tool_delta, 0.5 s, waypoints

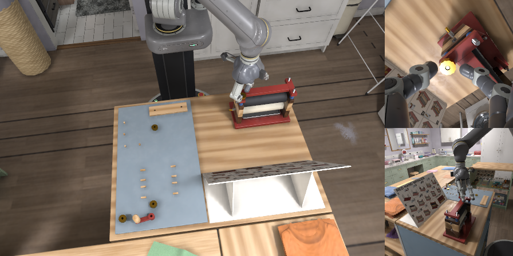R 156 848 702, 0 100 2, 61 -1 79, 34, tips 0 -30 175, 30 113 167, 0 27 178, -30 113 167. Base. Camera 1055, -3 84 54, 100 4 0

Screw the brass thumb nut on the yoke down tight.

R500499502501498500501t500500500i500507494m500500500r500510492 B500500500
